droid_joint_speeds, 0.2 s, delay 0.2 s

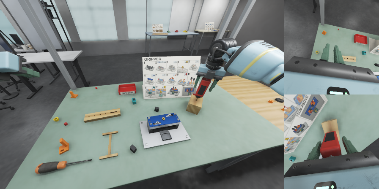R joints 120 38 -86 60 -91 99 -127, 630 -347 174, 0 -1 -100, -51 -86 1, 66. L joints 124 79 -70 119 71 -83 47, 517 422 316, 71 11 -70, 15 -99 0, 16. Torso joints 422. Base. Head 0 40. Camera 191 0 490, 76 0 -64, 0 -100 0

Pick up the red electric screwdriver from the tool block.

[0.00, 0.00, 0.00, 0.01, 0.00, 0.00, 0.00, 0.83, 0.00, 0.00, 0.00, 0.00, 0.00, 0.00, 0.00, 0.86, 0.000, 0.000, 0.000, 0.00, 0.00, 0.00]
